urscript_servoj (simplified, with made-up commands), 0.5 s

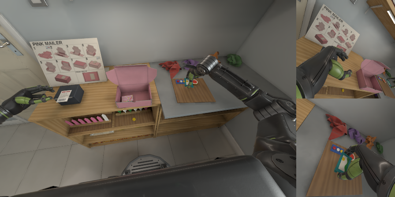R joints 53 57 -49 101 42 -80 55, 547 -347 92, 0 0 -100, 94 -35 0, 73, tips 15 4 124, 23 92 125, 6 92 125, -10 42 56, -22 42 51. L joints -14 59 26 95 123 -49 17, 461 406 190, 29 -92 -26, -95 -30 0, 41, tips 15 -19 124, 23 -75 125, 6 -75 125, -10 -41 66, -21 -39 60. Torso joints 360. Base. Head -8 52. Camera 96 -10 541, 61 -9 -79, -14 -99 0
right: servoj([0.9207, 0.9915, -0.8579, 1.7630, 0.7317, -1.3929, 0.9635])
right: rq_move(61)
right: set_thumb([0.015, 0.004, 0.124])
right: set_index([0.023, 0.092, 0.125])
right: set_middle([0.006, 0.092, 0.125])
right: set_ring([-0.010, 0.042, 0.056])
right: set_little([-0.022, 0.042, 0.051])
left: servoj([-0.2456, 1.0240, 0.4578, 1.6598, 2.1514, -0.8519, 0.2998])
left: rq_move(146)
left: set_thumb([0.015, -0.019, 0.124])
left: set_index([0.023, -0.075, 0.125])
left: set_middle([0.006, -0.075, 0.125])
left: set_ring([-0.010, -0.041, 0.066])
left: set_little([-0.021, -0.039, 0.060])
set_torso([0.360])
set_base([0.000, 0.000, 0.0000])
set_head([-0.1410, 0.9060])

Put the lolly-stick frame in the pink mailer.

right: servoj([0.9662, 0.9026, -0.8701, 1.9641, 0.7329, -1.5588, 1.0143])
right: rq_move(100)
right: set_thumb([0.016, 0.022, 0.124])
right: set_index([0.023, 0.083, 0.126])
right: set_middle([0.006, 0.083, 0.125])
right: set_little([-0.022, 0.042, 0.050])
set_base([0.000, 0.000, -0.0001])
